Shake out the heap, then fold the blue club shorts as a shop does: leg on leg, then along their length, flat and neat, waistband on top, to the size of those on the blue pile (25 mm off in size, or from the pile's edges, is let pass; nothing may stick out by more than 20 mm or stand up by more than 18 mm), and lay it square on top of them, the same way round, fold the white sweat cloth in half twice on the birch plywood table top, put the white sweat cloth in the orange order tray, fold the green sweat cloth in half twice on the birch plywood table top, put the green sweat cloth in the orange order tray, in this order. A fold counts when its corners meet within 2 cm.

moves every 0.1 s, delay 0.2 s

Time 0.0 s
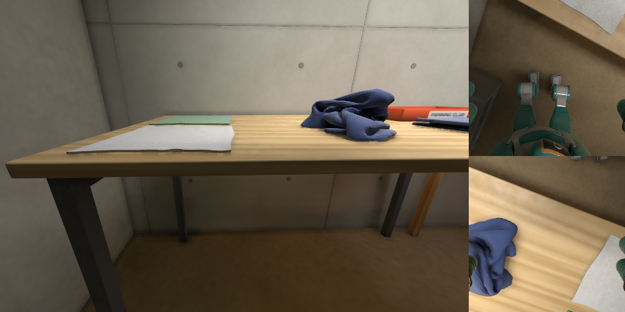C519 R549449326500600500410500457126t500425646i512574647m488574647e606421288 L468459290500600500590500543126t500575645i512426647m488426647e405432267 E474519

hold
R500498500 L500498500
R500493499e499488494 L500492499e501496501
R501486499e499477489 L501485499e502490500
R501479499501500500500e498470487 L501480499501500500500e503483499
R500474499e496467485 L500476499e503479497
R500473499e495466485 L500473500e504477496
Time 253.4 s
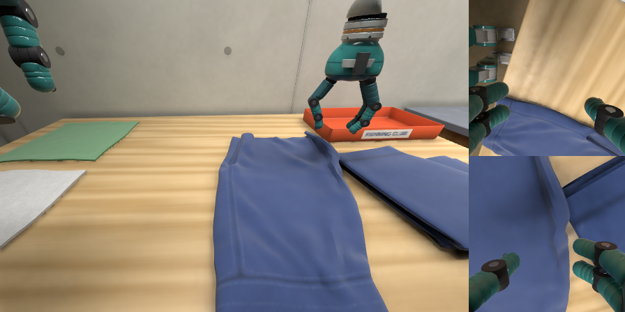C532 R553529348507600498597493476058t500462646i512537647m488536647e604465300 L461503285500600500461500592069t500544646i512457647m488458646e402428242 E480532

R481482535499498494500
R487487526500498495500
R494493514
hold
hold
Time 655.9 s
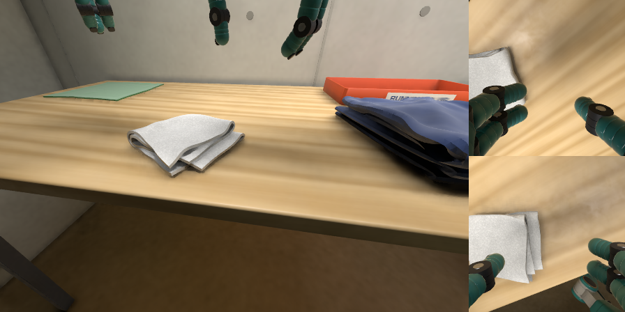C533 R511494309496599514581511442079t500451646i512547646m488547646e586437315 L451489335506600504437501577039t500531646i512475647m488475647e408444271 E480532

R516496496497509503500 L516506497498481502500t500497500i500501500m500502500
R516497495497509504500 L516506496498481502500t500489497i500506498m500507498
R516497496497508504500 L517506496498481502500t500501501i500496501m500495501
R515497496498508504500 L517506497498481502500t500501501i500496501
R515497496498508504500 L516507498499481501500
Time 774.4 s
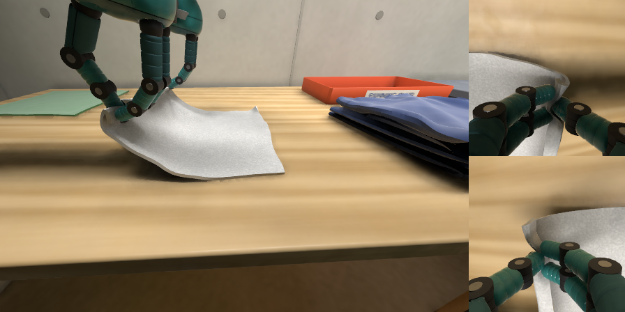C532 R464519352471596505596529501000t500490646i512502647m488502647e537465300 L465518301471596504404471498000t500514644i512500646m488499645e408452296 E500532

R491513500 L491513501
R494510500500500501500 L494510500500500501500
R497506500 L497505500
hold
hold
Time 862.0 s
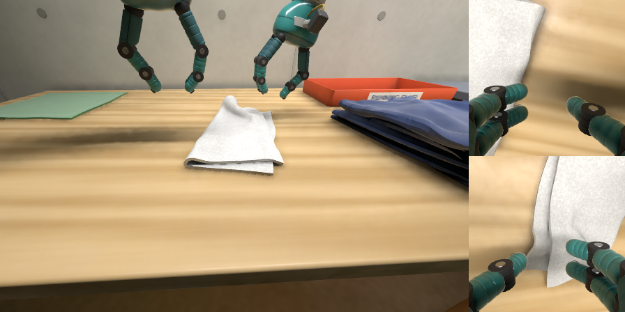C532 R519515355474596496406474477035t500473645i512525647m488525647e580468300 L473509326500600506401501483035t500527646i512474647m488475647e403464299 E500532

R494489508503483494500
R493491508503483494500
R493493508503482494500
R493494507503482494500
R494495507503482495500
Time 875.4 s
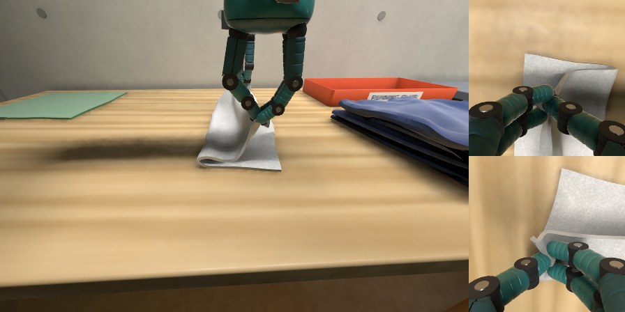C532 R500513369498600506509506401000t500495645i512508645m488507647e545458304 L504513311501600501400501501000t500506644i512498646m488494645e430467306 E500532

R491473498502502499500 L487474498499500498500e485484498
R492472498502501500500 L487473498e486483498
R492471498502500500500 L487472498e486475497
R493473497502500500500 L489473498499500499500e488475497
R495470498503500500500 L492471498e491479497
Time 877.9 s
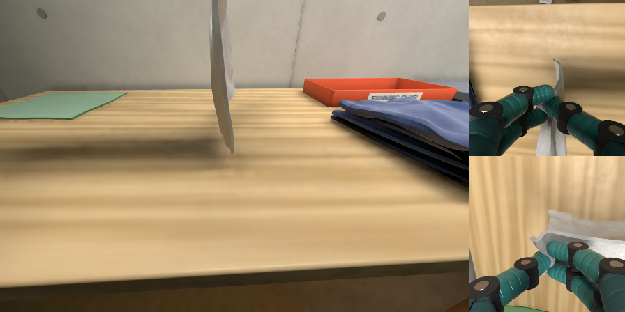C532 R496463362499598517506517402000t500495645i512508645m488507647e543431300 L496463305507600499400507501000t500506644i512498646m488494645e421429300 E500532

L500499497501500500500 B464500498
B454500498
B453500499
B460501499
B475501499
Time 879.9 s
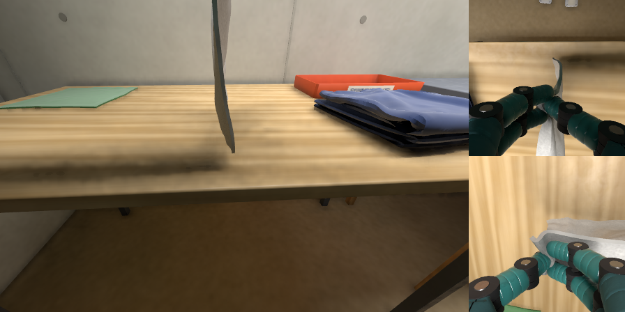C532 R498465359499598517508517402000t500495645i512508645m488507647e547433298 L500465302507600500400507499000t500506644i512498646m488494645e425431295 E500532

hold
hold
hold
hold
hold
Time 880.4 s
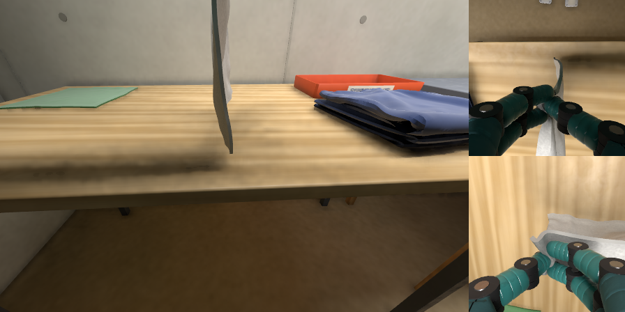C532 R498464359499598517508517402000t500495645i512508645m488507647e547433298 L500465302507600500400507499000t500506644i512498646m488494645e425431295 E500532

hold
hold
hold
hold
hold
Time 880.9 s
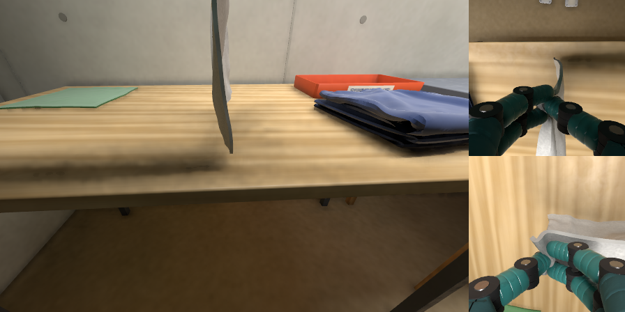C532 R498464359499598517508517402000t500495645i512508645m488507647e547433298 L500465302507600500400507499000t500506644i512498646m488494645e425431295 E500532

hold
hold
hold
hold
hold
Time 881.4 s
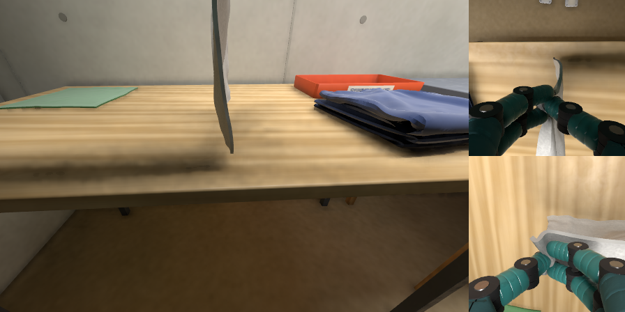C532 R498464359499598517508517402000t500495645i512508645m488507647e547433298 L500465302507600500400507499000t500506644i512498646m488494645e425431295 E500532

hold
R504502500 L505500500
R508504500 L510501500500500499500
R511507501500501500500 L513501500500500498500
R512509501 L512502500500500498500
R508512500500501500500 L507507500500500498500
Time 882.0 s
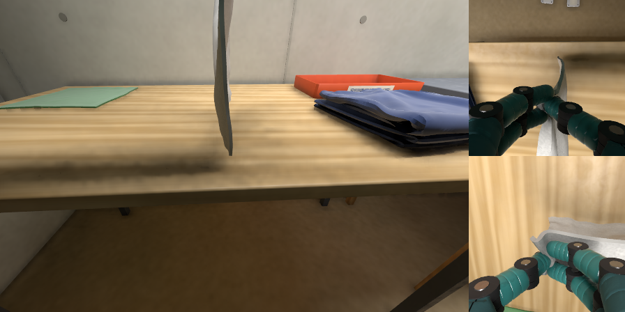C532 R501466359499598518507518402000t500495645i512508645m488507647e551435299 L503465302509600500400509499000t500506644i512498646m488494645e428431296 E500532

R505514499 L501512500
R501516500 L496515500
R498516500 L493516500
R494516500 L491514500500500501500
R492514500500500501500 L488512500500500502500
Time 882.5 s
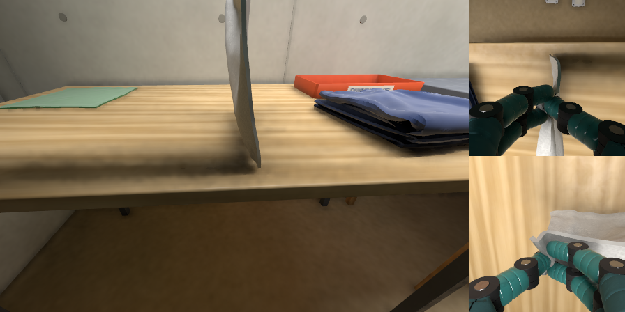C532 R503475359499598518506518402000t500495645i512508645m488507647e556439301 L503472302510599500401510499000t500506644i512498646m488494645e426435297 E500532

R489513500 L487511500500500502500
R486512500500500501500 L487512499500500502500
R485512500500500501500 L487512499
R487512500500500501500 L487512500500500501500
R489513500500500502500 L488512500
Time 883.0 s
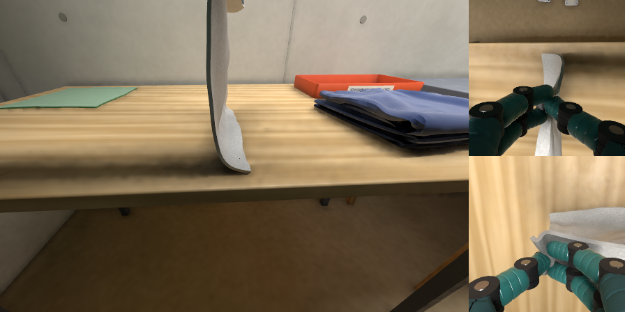C532 R497481359498598517506517402000t500495645i512508645m488507647e552443301 L497478302507600500400507499000t500506644i512498646m488494645e421439296 E500532

R489514500 L489513500
R489514500500500501500 L489513500499500501500
R488513501500500501500 L488513500e488505497
R488513501500500501500 L488513500500500501500e487503496
R489513500501500502500 L488513500
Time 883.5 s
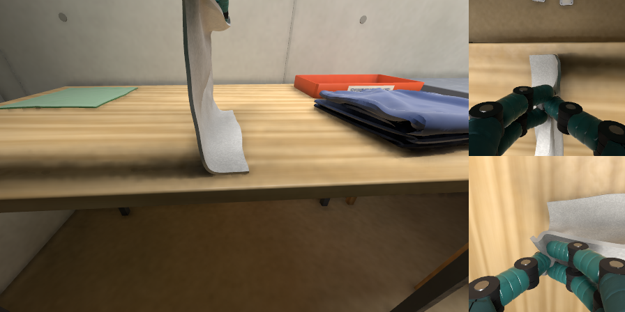C532 R490488359495598517506517402000t500495645i512508645m488507647e549447301 L490485302506600500400506499000t500506644i512498646m488494645e414442295 E500532

R489513500 L488512500
R489513500501500502500 L488512500500499501500
R487512501 L488513500
R487512500501500502500 L488512500
R487513500501500502500 L487512499
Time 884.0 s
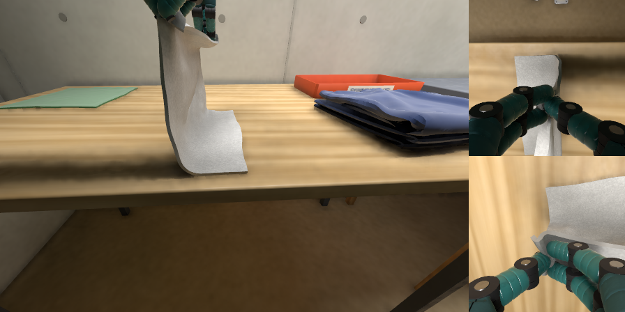C532 R483496359492598518505519402000t500495645i512508645m488507647e545451301 L483493302505600500400505499000t500506644i512498646m488494645e408446293 E500532

R488513500501501502500 L487512500500500501500
R487512500502500502500 L487512500
R488511500502500502500 L487512500
R488511500 L487511500
R487512500501500502500 L487511500
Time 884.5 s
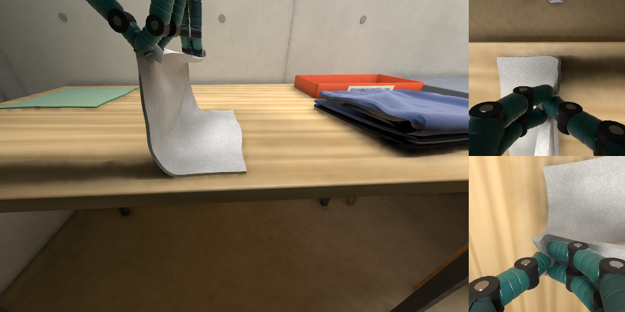C532 R477502359489597521504521402000t500495645i512508645m488507647e542455301 L477498302504600500400504499000t500506644i512498646m488494645e401449290 E500532

R486511500 L486510500
R487511500501500501500 L486510499
R488509500501500502500 L488508499
R489508500 L489507500
R492506501501500501500 L492506500
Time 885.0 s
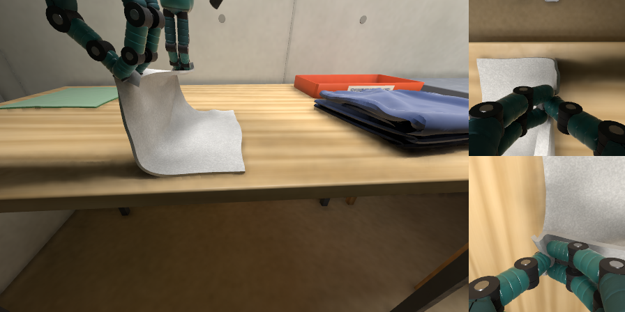C532 R470508359486597522503522403000t500495645i512508645m488507647e537458300 L470504301504600500400504499000t500506644i512498646m488494645e395452286 E500532

R494504500 L494504500
hold
hold
L500500500
hold
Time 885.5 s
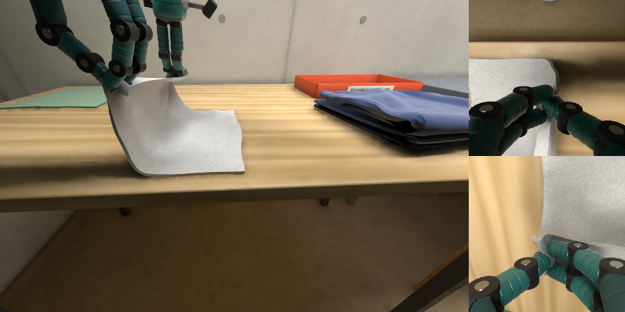C532 R467510359485596522503523403000t500495645i512508645m488507647e534459299 L467506302504600500400504499000t500506644i512498646m488494645e392453284 E500532

hold
R503500500 L504501499
R506500500499500499500 L508502499500500501500
R510501500498500499500 L512503500
R512502500498500498500 L514504500500500501500
R514503500498500498500 L516505499500500501500
R514503500497500497500 L517507499500500501500
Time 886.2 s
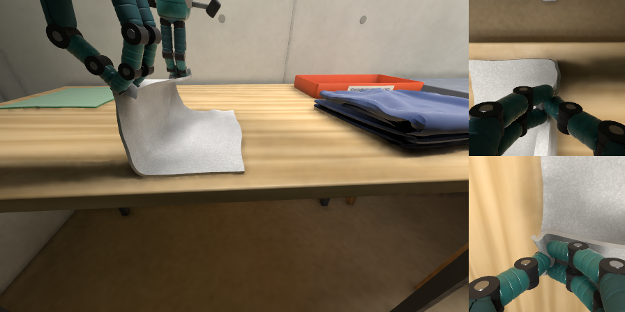C532 R471510359487597520504521402000t500495645i512508645m488507647e537459300 L472507301502600500400502499000t500506644i512498646m488494645e397454288 E500532

R515505500497500497500 L518508500500499501500
R514507500497499497500 L517508500500498501500
R514509500497498497500 L516510500500498501500e517502509
R513509500497499497500 L515511500500498501500
R512510500497499497500 L515511499
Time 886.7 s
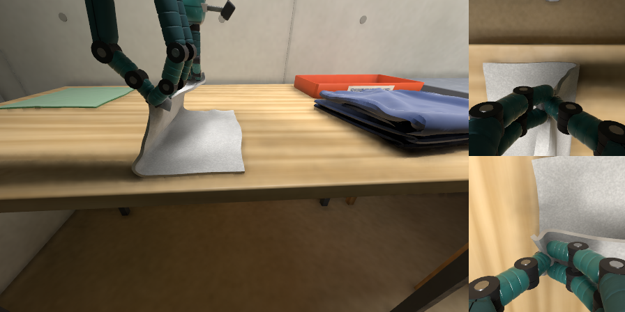C532 R478513359491598516506516401000t500495645i512508645m488507647e540460301 L480511301500600500400500497000t500506644i512498646m488494644e406456294 E500532

R512510500497499497500 L514512499500499500500
R511512499497499497500 L513514499
R510512500497499497500 L513515499500499500500
R509513500497499498500 L512515499
R508513500498499499500 L511514500
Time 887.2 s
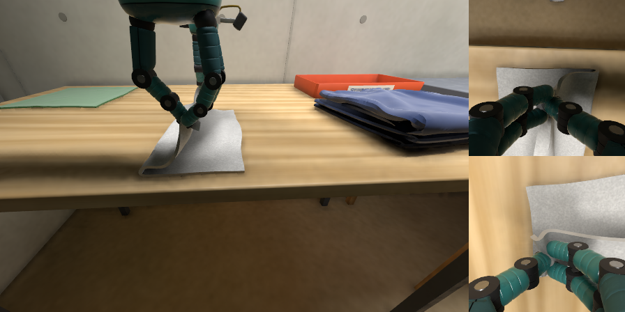C532 R485518359497599510508510401000t500495645i512508645m488507647e541462301 L488518301499600499400499495000t500506644i512498646m488494644e414460297 E500532

R507512500498499499500 L509514500
R506511500498499499500 L508513500
R504509500499499499500 L505510500
R503506500499499499500 L503507500
hold
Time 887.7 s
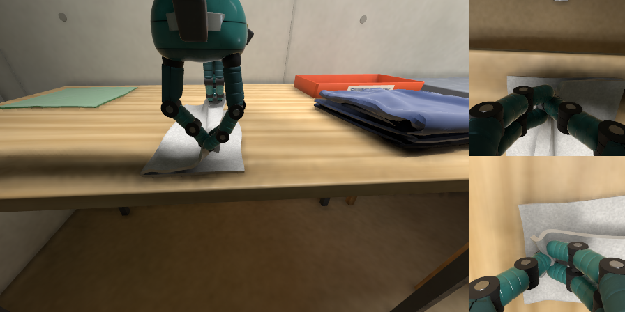C532 R489525358499600506511506401000t500495645i512508645m488507647e541466301 L493526301499600499400499495000t500506644i512498646m488494644e419465299 E500532

hold
R500500500
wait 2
R501501500 L501501500
R502502500 L503502500
R503503500 L504503500500499499500
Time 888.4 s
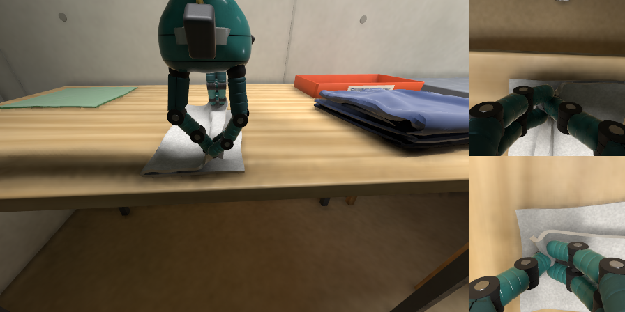C532 R490526358499600505511505401000t500495645i512508645m488507647e541466301 L493526301500600500400500495000t500506644i512498646m488494644e419465299 E500532

R504503500 L505504500
R504504500 L505504500
R504505500499500500500 L505504500501500500500
R504505501 L504504500
R504504501 L504504500
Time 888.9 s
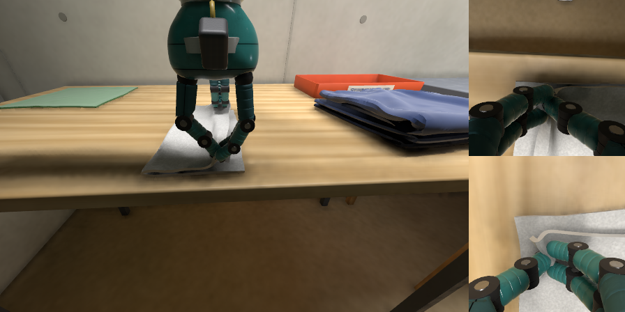C532 R492528359499600504511504401000t500495645i512508645m488507647e543467301 L496529301500600500400500494000t500506644i512498646m488494644e421467299 E500532

R503503500 L504503500
R503502500 L503502500
hold
hold
hold
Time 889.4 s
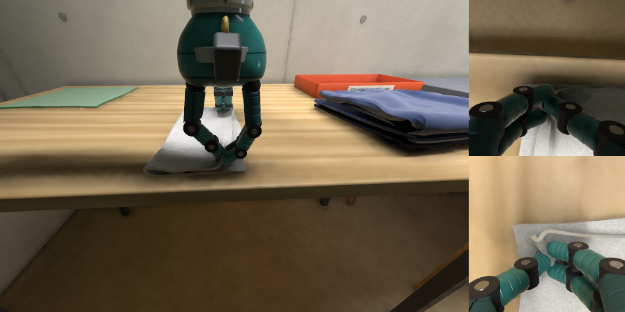C532 R493530359499600504511504401000t500495645i512508645m488507647e544468302 L498530301500600500400500494000t500506644i512498646m488494644e423468300 E500532

R501500500499499500500 L501501500
R502501499 L502501500
R503502499499500500500 L503501500
R503502499499500500500 L503501500
R503501500 L503501499
R502501500499500500500
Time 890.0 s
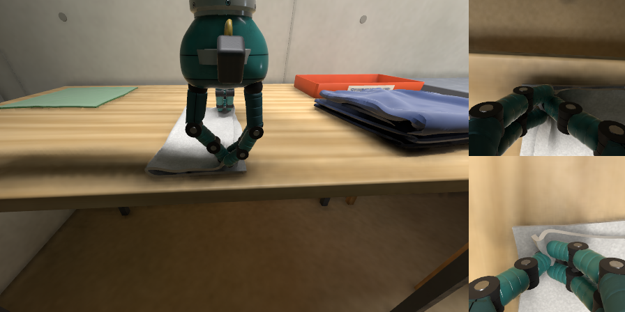C532 R494530358499600503511503401000t500495645i512508645m488507647e545468302 L498530301500600500400500494000t500506644i512498646m488494644e424468300 E500532

L501500500
L501500500
hold
hold
Li500502497m500496501
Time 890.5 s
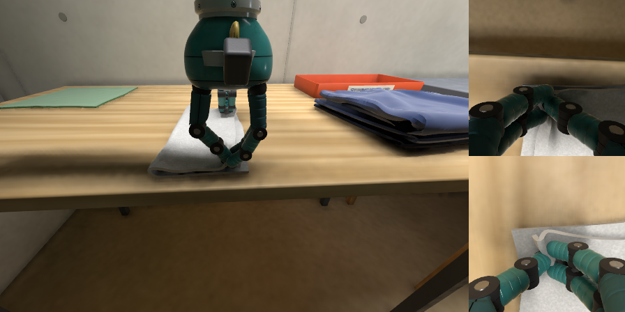C532 R495530358499600502512502401000t500495645i512508645m488507647e545468302 L499530301500600500400500494000t500506644i512498646m488494644e424468300 E500532

Li500491499m500487501
Li500491499m500487501
Li500489499m500487500
Li500486500m500487500
Li500485501
Li500488501
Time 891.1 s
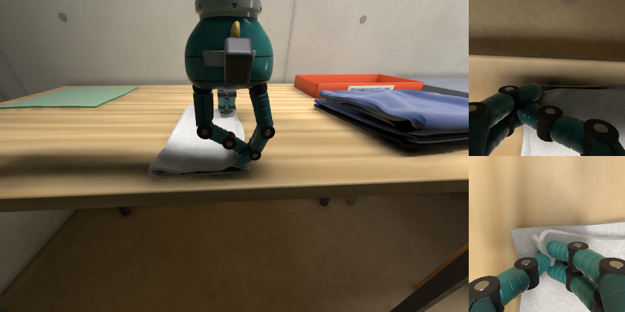C532 R495530358499600502512502401000t500495645i512508645m488507647e545468302 L499530301500600500400500494000t500482629i512483646m488477646e424468300 E500532

Lm500497500
Li500497500
hold
hold
Rt500497498
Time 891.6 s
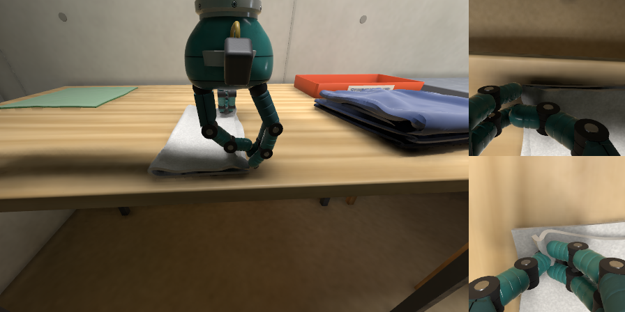C532 R495530358499600502512502401000t500495645i512508645m488507647e545468302 L499530301500600500400500494000t500480626i512469647m488469646e424468300 E500532

Rt500485500
Rt500484500
Rt500482500
Rt500486500
hold
Rt500494500
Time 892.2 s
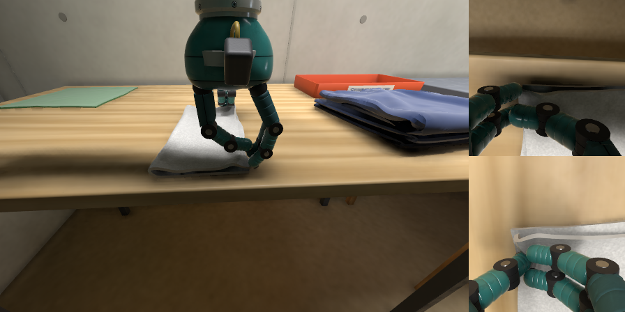C532 R495530358499600502512502401000t500473646i512488636m488483634e545468302 L499530301500600500400500494000t500479626i512469647m488469646e424468300 E500532

hold
hold
hold
hold
hold
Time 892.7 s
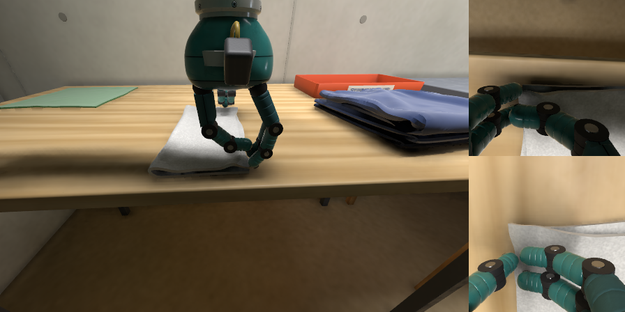C532 R495530358499600502512502401002t500465646i512486635m488482633e545468302 L499530301500600500400500494000t500480626i512469647m488469646e424468300 E500532

R500498500 L501498500
R500495501 L501495500
R501491501 L502492500
R500490501 L502490500
R500489502 L501488500
R500489502 L500488501
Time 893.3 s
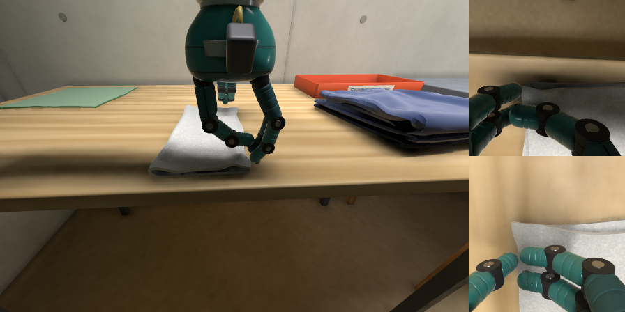C532 R495527359499600502512502401002t500464646i512486635m488482633e545467302 L500527301500600500400500494000t500479626i512469647m488469646e425467300 E500532

R500489502 L499488502
R500489502 L500489502
R500491501 L500491502
R500494500 L500493501
R500497501
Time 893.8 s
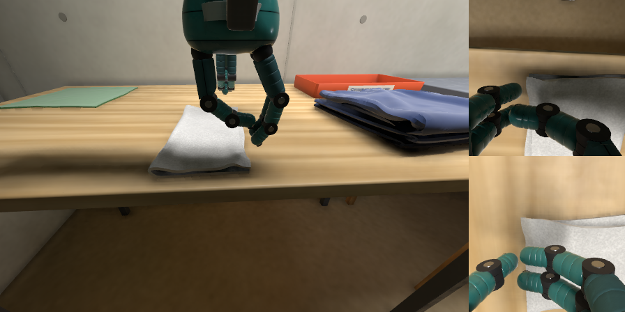C532 R495521360499600502512502401002t500464646i512486635m488482633e544463302 L500521302500600501400500494000t500480626i512469647m488469646e425463301 E500532

hold
R500500500
hold
R501500500
R503500499 B501501500
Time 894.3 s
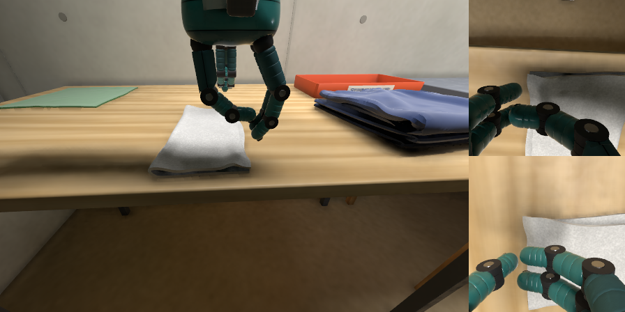C532 R495521360499600502512502401002t500464646i512486635m488482633e543463302 L500520302500600500400500494000t500480626i512469647m488469646e425463301 E500532

R506500497 B503504501
R508500496 L499500501 B504506502
R510501496 B505508503
R513500494499501500500 B506510504
R516500493 B507512504
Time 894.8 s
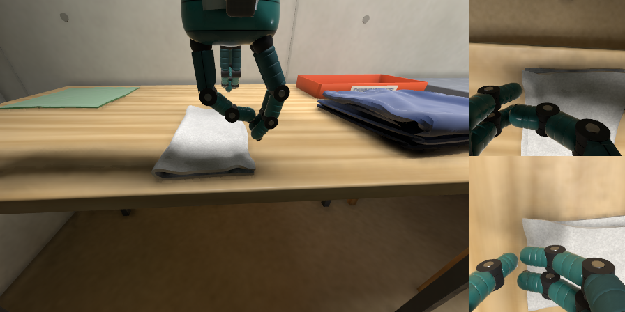C533 R498517360500600502512502401002t500464646i512486635m488482633e550460304 L500517303500600500400500493000t500479626i512469647m488469646e425459302 E500532

R516500492500501500500 B508512504
R517500492 B508512504
R516500493 B507512504
R514501493499501500500 B506511503
R511500494 B506509503
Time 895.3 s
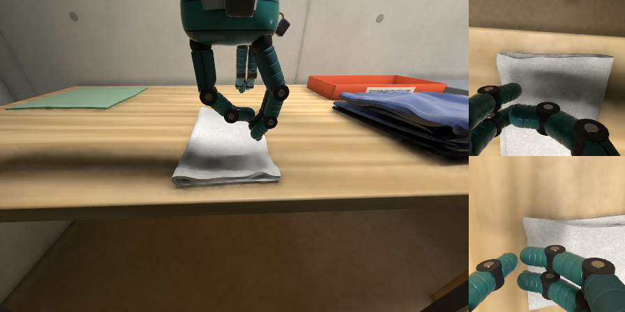C532 R506520356499600502509502400002t500464646i512486635m488482633e561464304 L498520303500600500400500495000t500480626i512469647m488469646e423462303 E500532

R509499496 B505506502
R506500498 B503504501
hold
R501500499
hold
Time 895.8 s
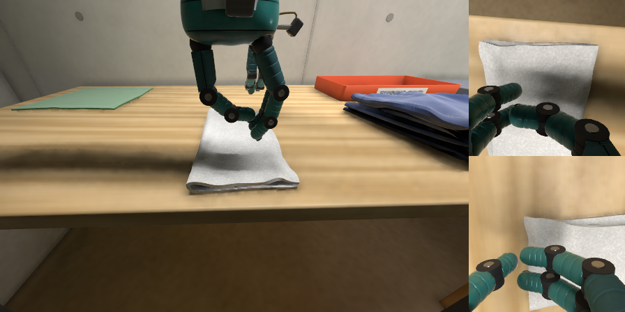C532 R511523352500600501509501400002t500464646i512486635m488482633e567467302 L499522301500600500400500494000t500479626i512469647m488469646e424465301 E500532

L501500500
hold
hold
hold
Rt500489500i500539512m500537513 L497498503500504500500t500534517i500507500m500507500
Rt500493500i500542512m500546514 L495496507501508500500t500544519i500503500m500503501
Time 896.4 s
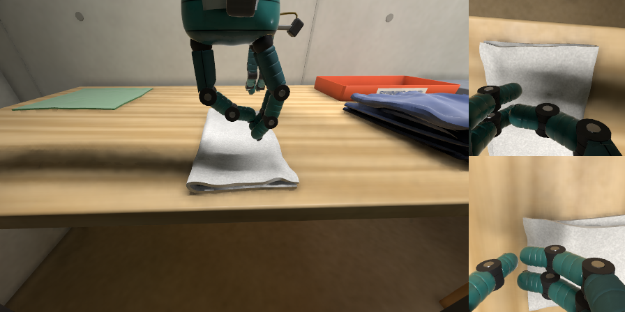C532 R511522355500600501509501400002t500464646i512486635m488482633e568466305 L499522304500600500400500494000t500480626i512469647m488469646e424464303 E500532

R500500501499501501500m500540510 L492494511501511500500t500543515
R501500501t500499500 L490492513501514500500t500523505
R501500500498501502500t500500499 L488492515501517501500t500513502
R501500500t500504499 L488493517501518501500t500504499
R501500501499500501500t500511500 L490495518501519500500
